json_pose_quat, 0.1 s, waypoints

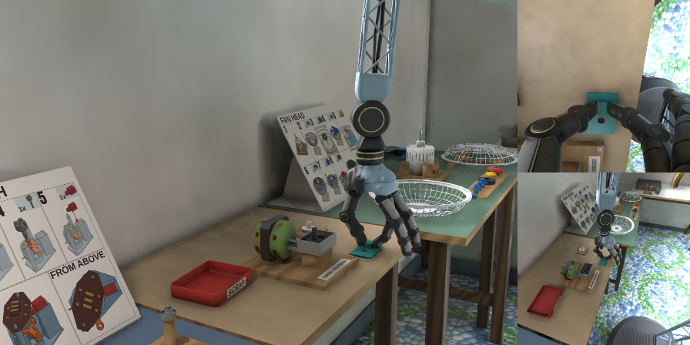R 453 -372 31, -3 0 -100, -100 -1 3, 14, tips 0 -22 176, 30 95 176, 0 15 178, -30 94 177. Camera -22 808 480, 54 -81 -23, -84 -55 -2
{"arm": {"position": [0.453, -0.372, 0.031], "rotation": [0.012, 0.711, -0.703, -0.010], "gripper": 0.014, "thumb": [0.000, -0.022, 0.176], "index": [0.030, 0.095, 0.176], "middle": [0.000, 0.015, 0.178], "ring": [-0.030, 0.094, 0.177]}}

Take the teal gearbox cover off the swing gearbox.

{"arm": {"position": [0.453, -0.371, 0.031], "rotation": [0.011, 0.711, -0.703, -0.009], "gripper": 0.025, "thumb": [0.000, -0.029, 0.176], "index": [0.030, 0.102, 0.173], "middle": [0.000, 0.022, 0.178], "ring": [-0.030, 0.101, 0.174]}}
